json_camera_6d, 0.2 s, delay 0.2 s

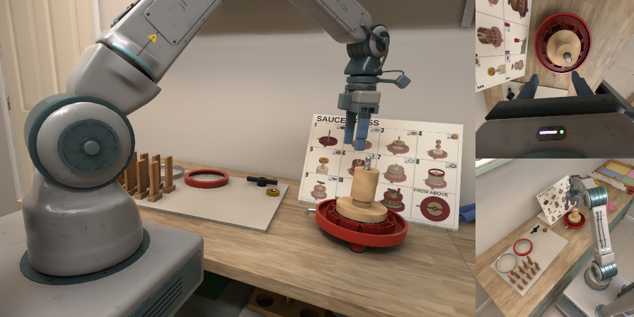R 280 -40 682, -4 97 25, -5 24 -97, 68. Base. Camera 344, 4 -97 -24
{"arm": {"position": [0.280, -0.040, 0.682], "rotation": [0.998, 0.049, -0.040, -0.051, 0.244, -0.968], "gripper": 0.068}, "base": [0.000, 0.000, 0.000]}

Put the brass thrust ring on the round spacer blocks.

{"arm": {"position": [0.223, -0.042, 0.757], "rotation": [0.991, 0.003, 0.135, 0.130, 0.249, -0.960], "gripper": 0.071}, "base": [0.000, 0.000, 0.000]}
